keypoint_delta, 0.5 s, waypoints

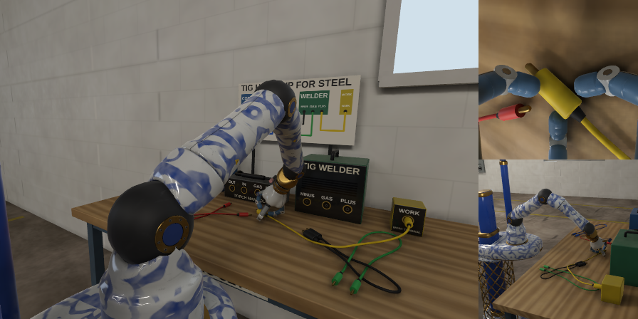R 100 347 886, -34 82 47, 46 58 -67, 34, tips 0 -26 132, 22 11 132, -22 12 132. Base. Camera 1216, 0 15 99, 100 -2 0

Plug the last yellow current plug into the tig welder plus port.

R500503500504504494497495505t500501501i494498500m506497500 B500500500
